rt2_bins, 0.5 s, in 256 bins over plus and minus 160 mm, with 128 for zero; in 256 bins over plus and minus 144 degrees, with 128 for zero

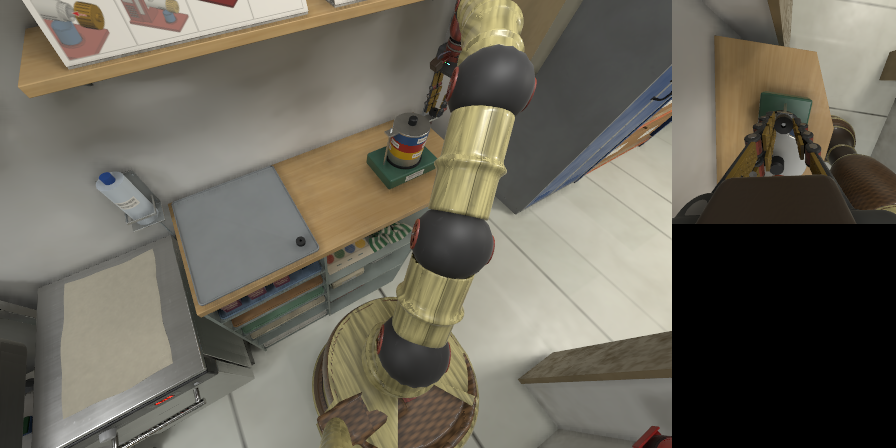R 584 -493 230, 4 -1 -100, -98 -21 -3, 28. Base. Camera 37 154 776, 47 -24 -85, -46 -89 0

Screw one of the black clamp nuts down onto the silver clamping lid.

0 128 128 128 130 129 71 254 128 128 128
